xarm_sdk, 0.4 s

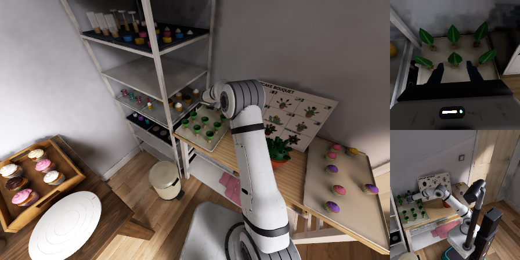R 751 289 89, 72 -19 -67, -25 -97 0, 56. Base. Camera -1 177 641, 64 23 -74, 34 -94 0
arm.set_servo_cartesian([751.5, 289.0, 89.0, 179.7, -47.9, -14.1])
arm.set_gripper_position(436)
base.move(0.0, 0.0, 0.0)

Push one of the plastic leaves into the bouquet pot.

arm.set_servo_cartesian([759.0, 286.0, 83.0, 180.0, -48.0, -14.4])
base.move(-0.1, 0.0, 0.0)
